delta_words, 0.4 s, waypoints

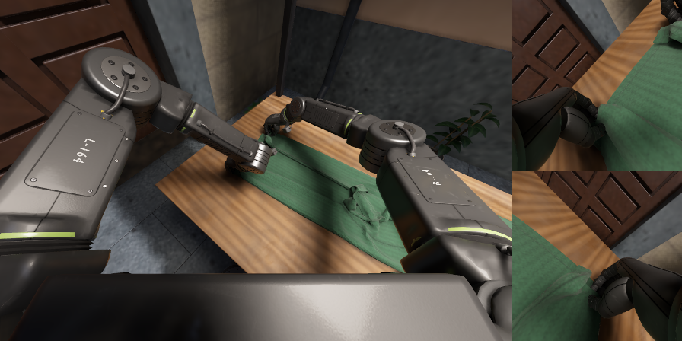R 67 529 544, -3 100 3, -80 -4 59, 4, tips 13 35 102, 18 49 104, 4 54 104, -10 50 102, -23 51 92. L -60 529 359, -2 100 2, 69 3 -72, 3, tips 14 -36 101, 18 -51 104, 3 -53 104, -10 -51 102, -23 -52 92. Base. Head 0 56. Camera 1363, 0 83 56, 100 0 0

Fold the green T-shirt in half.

R right 1 down 2 tipaway 0 open 6t500495502i500501501m500500501r500498500l500498500 L down 2 tipaway 0 open 7t499507502i500499501m500501500r500502500l500502500 B500500500
